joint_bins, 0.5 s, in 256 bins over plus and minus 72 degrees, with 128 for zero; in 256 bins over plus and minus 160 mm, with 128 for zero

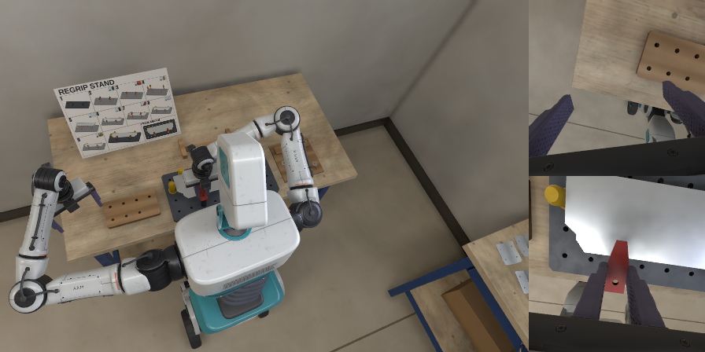R joints 111 12 -104 111 -73 74 -83, 335 5 88, 0 0 -100, -4 -100 0, 27. L joints 58 81 -33 113 96 -115 52, 354 422 169, 1 0 -100, 35 -94 0, 128. Torso joints 357. Base. Camera -234 197 1328, 39 -32 -87, -40 -90 15

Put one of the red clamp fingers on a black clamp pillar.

127 128 127 129 127 127 128 0 128 128 128 128 128 128 128 255 128 128 128 128
